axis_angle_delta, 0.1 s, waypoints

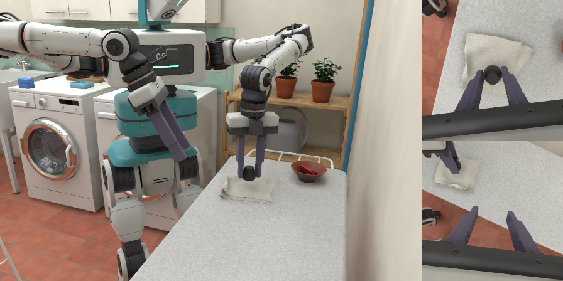R 526 -84 1050, 22 41 -88, 88 -47 0, 60. L 478 129 932, -1 0 -100, 26 97 0, 38. Camera 1225 -338 1345, -85 40 -35, 42 91 1

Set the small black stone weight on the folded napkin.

right position: 0.0 0.1 -0.1; rotation: 0.34 0.58 -0.74 0.3; gripper: 6.2
left position: 0.0 0.0 -2.3; rotation: 0.05 -1.00 0.00 0.9; gripper: 2.5
